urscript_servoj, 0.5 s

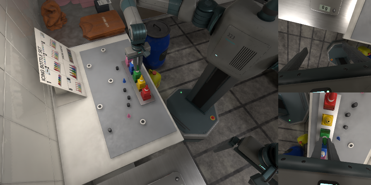R joints 84 73 -83 134 -90 92 -9, 423 -366 147, 0 0 -100, 93 -36 0, 17. L joints 88 45 -62 109 -82 115 -114, 550 262 297, 0 0 -100, 0 -100 0, 128. Torso joints 710. Base. Camera 826 55 876, -35 -35 -87, -73 69 2
servoj([1.4737, 1.2806, -1.4477, 2.3316, -1.5713, 1.6104, -0.1509]) # right
rq_move(222) # right
servoj([1.5397, 0.7936, -1.0892, 1.9109, -1.4309, 2.0093, -1.9980]) # left
rq_move(0) # left
set_torso([0.710])
set_base([0.000, 0.000, 0.0000])

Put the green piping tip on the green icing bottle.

servoj([1.4602, 1.2836, -1.4533, 2.3369, -1.5931, 1.5981, -0.1498]) # right
rq_move(230) # right
set_base([0.000, 0.000, 0.0005])
